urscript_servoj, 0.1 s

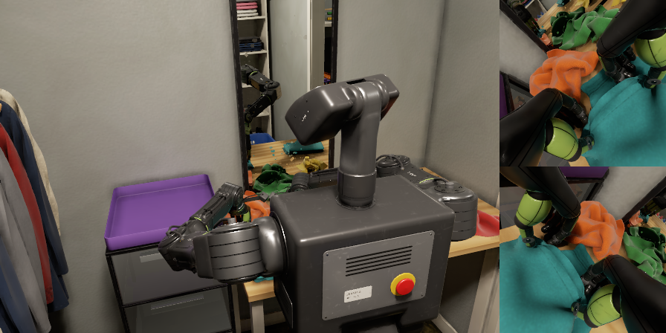R joints 81 17 -102 70 64 -46 48, 606 -24 824, -9 5 -99, 95 32 -7, 19, tips 15 30 124, 21 64 125, 4 64 125, -12 64 121, -28 66 109. L joints 59 23 -61 71 48 -62 25, 618 96 825, -9 -5 -100, -95 31 7, 20, tips 14 -29 124, 21 -63 125, 4 -64 125, -13 -63 122, -27 -64 110. Torso joints 408. Base. Camera -525 300 1580, 90 -18 -40, -22 -97 -6
servoj([1.4085, 0.3025, -1.7765, 1.2157, 1.1242, -0.7968, 0.8448]) # right
rq_move(205) # right
set_thumb([0.015, 0.030, 0.124]) # right
set_index([0.021, 0.064, 0.125]) # right
set_middle([0.004, 0.064, 0.125]) # right
set_ring([-0.012, 0.064, 0.121]) # right
set_little([-0.028, 0.066, 0.109]) # right
servoj([1.0273, 0.3951, -1.0704, 1.2338, 0.8426, -1.0759, 0.4390]) # left
rq_move(203) # left
set_thumb([0.014, -0.029, 0.124]) # left
set_index([0.021, -0.063, 0.125]) # left
set_middle([0.004, -0.064, 0.125]) # left
set_ring([-0.013, -0.063, 0.122]) # left
set_little([-0.027, -0.064, 0.110]) # left
set_torso([0.408])
set_base([0.000, 0.000, 0.0000])

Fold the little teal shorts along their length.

servoj([1.4101, 0.3017, -1.7738, 1.2092, 1.1296, -0.7973, 0.8370]) # right
rq_move(183) # right
set_thumb([0.015, 0.025, 0.124]) # right
set_index([0.021, 0.069, 0.125]) # right
set_middle([0.004, 0.069, 0.125]) # right
set_ring([-0.012, 0.069, 0.121]) # right
set_little([-0.028, 0.071, 0.109]) # right
servoj([1.0320, 0.3904, -1.0694, 1.2265, 0.8441, -1.0766, 0.4360]) # left
rq_move(182) # left
set_thumb([0.015, -0.025, 0.124]) # left
set_index([0.021, -0.068, 0.125]) # left
set_middle([0.004, -0.069, 0.125]) # left
set_ring([-0.013, -0.069, 0.122]) # left
set_little([-0.027, -0.071, 0.110]) # left
set_base([0.000, 0.000, 0.0002])
